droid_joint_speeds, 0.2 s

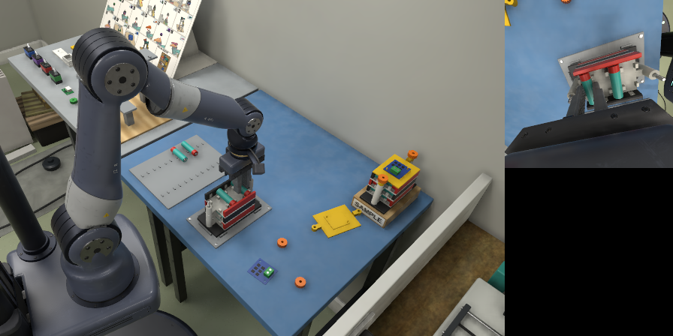R joints -6 24 100 0 56 82, 443 40 82, 1 0 -100, -97 -24 -1, 17. Torso joints 520. Base. Camera 72 -612 878, 38 61 -70, 87 -49 4

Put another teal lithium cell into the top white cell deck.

[0.00, 0.00, -0.01, 0.01, 0.01, -0.01, 0.71, 0.000, 0.000, 0.000, 0.00]
